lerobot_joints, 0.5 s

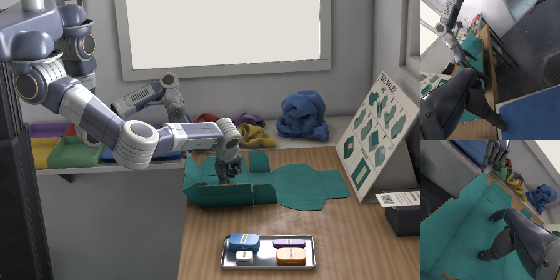R joints 23 63 -90 61 100 -55 -64, 512 -16 17, 1 1 -100, -1 100 1, 87, tips 14 0 125, 24 98 125, 4 107 126, -10 40 66, -21 39 60. L joints 65 11 -40 99 54 -106 -89, 377 223 44, 13 -10 -99, -21 97 -13, 78, tips 18 20 120, 15 -104 124, 6 -44 74, -10 -40 66, -22 -39 60. Torso joints 621. Base. Camera 538 -1770 810, -3 94 -34, 100 1 -6
{"right_j1.pos": 22.9, "right_j2.pos": 62.5, "right_j3.pos": -90.3, "right_j4.pos": 60.7, "right_j5.pos": 99.8, "right_j6.pos": -55.3, "right_j7.pos": -64.4, "right_grip.pos": 91, "right_thumb_x.pos": 13.7, "right_thumb_y.pos": 0.0, "right_thumb_z.pos": 124.6, "right_index_x.pos": 23.9, "right_index_y.pos": 98.2, "right_index_z.pos": 125.2, "right_middle_x.pos": 4.2, "right_middle_y.pos": 106.6, "right_middle_z.pos": 125.8, "right_ring_x.pos": -9.7, "right_ring_y.pos": 39.9, "right_ring_z.pos": 65.6, "right_little_x.pos": -21.4, "right_little_y.pos": 39.2, "right_little_z.pos": 59.7, "left_j1.pos": 65.5, "left_j2.pos": 10.7, "left_j3.pos": -40.2, "left_j4.pos": 99.4, "left_j5.pos": 54.0, "left_j6.pos": -105.6, "left_j7.pos": -89.2, "left_grip.pos": 82, "left_thumb_x.pos": 18.3, "left_thumb_y.pos": 19.9, "left_thumb_z.pos": 120.2, "left_index_x.pos": 15.3, "left_index_y.pos": -103.5, "left_index_z.pos": 124.3, "left_middle_x.pos": 6.2, "left_middle_y.pos": -43.7, "left_middle_z.pos": 74.1, "left_ring_x.pos": -9.9, "left_ring_y.pos": -40.3, "left_ring_z.pos": 66.0, "left_little_x.pos": -21.5, "left_little_y.pos": -39.2, "left_little_z.pos": 59.7, "t1.pos": 621.1, "forward.pos": 0.0, "left.pos": 0.0, "turn_left.pos": 0.0}

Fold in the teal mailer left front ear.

{"right_j1.pos": 22.9, "right_j2.pos": 62.4, "right_j3.pos": -90.3, "right_j4.pos": 60.3, "right_j5.pos": 99.9, "right_j6.pos": -55.6, "right_j7.pos": -64.9, "right_grip.pos": 84, "right_thumb_x.pos": 14.7, "right_thumb_y.pos": 2.0, "right_thumb_z.pos": 125.6, "right_index_x.pos": 23.3, "right_index_y.pos": 98.5, "right_index_z.pos": 125.0, "right_middle_x.pos": 6.2, "right_middle_y.pos": 96.5, "right_middle_z.pos": 125.3, "right_ring_x.pos": -9.7, "right_ring_y.pos": 40.1, "right_ring_z.pos": 65.6, "right_little_x.pos": -21.2, "right_little_y.pos": 39.2, "right_little_z.pos": 59.7, "left_j1.pos": 65.2, "left_j2.pos": 10.5, "left_j3.pos": -39.7, "left_j4.pos": 99.2, "left_j5.pos": 54.7, "left_j6.pos": -105.5, "left_j7.pos": -89.8, "left_grip.pos": 53, "left_thumb_x.pos": 15.5, "left_thumb_y.pos": -2.3, "left_thumb_z.pos": 126.1, "left_index_x.pos": 15.2, "left_index_y.pos": -102.6, "left_index_z.pos": 124.6, "left_middle_x.pos": 6.2, "left_middle_y.pos": -43.7, "left_middle_z.pos": 74.2, "left_ring_x.pos": -9.9, "left_ring_y.pos": -40.3, "left_ring_z.pos": 66.0, "left_little_x.pos": -21.3, "left_little_y.pos": -39.2, "left_little_z.pos": 59.7, "t1.pos": 620.2, "forward.pos": 0.3, "left.pos": 0.5, "turn_left.pos": 0.0}
